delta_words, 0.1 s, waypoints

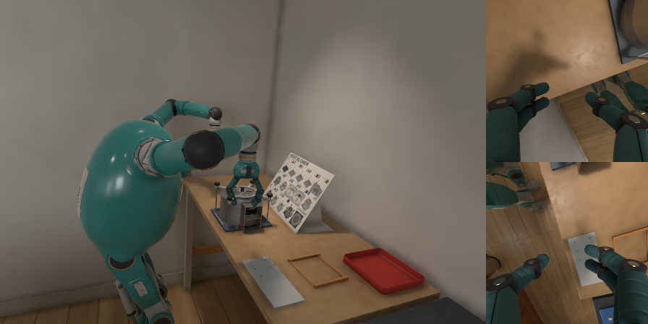R 35 395 969, 1 100 0, 99 -1 17, 50, tips 0 -34 145, 12 33 146, -12 33 146. L -127 399 1544, 1 100 0, -6 0 -100, 50, tips 0 34 145, 12 -33 147, -12 -33 146. Base. Camera 615, 2 25 97, 100 -8 0

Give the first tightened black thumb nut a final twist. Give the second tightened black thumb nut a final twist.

done
